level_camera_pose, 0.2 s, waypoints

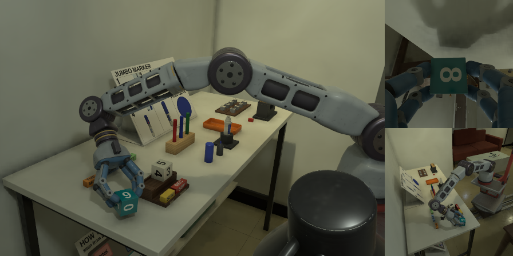R -147 477 706, 39 65 -65, 80 9 59, 40, tips 18 -28 146, 18 28 146, -18 28 146, -18 -28 146. Base. Camera 536, 2 37 93, 100 -5 0
R463619426539565435580509559040t500500500i500500500m500500500r500500500 B500500500

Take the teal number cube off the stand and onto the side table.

R462623425540561432585502552025t500508498i500487497m500487497r500514496
